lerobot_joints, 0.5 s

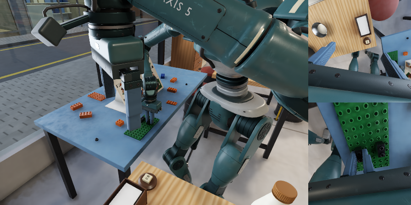R joints 30 59 -83 123 -143 71 42, 238 -224 29, 0 0 -100, 49 -87 0, 14. L joints 86 30 -62 84 83 -115 51, 512 169 410, 0 0 -100, 0 -100 0, 110. Torso joints 427. Base. Camera 598 439 575, -44 -75 -50, -87 50 0
{"right_j1.pos": 29.6, "right_j2.pos": 59.1, "right_j3.pos": -83.4, "right_j4.pos": 123.5, "right_j5.pos": -142.6, "right_j6.pos": 71.0, "right_j7.pos": 42.4, "right_grip.pos": 13, "left_j1.pos": 86.0, "left_j2.pos": 30.1, "left_j3.pos": -62.1, "left_j4.pos": 84.0, "left_j5.pos": 83.3, "left_j6.pos": -115.3, "left_j7.pos": 51.5, "left_grip.pos": 100, "t1.pos": 426.9, "forward.pos": 0.0, "left.pos": 0.0, "turn_left.pos": 0.0}

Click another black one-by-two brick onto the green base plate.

{"right_j1.pos": 30.8, "right_j2.pos": 58.8, "right_j3.pos": -85.3, "right_j4.pos": 122.6, "right_j5.pos": -142.7, "right_j6.pos": 69.9, "right_j7.pos": 42.9, "right_grip.pos": 0, "left_j1.pos": 86.1, "left_j2.pos": 30.1, "left_j3.pos": -62.1, "left_j4.pos": 83.8, "left_j5.pos": 83.3, "left_j6.pos": -115.3, "left_j7.pos": 51.4, "left_grip.pos": 100, "t1.pos": 426.5, "forward.pos": -0.2, "left.pos": 0.1, "turn_left.pos": 0.0}
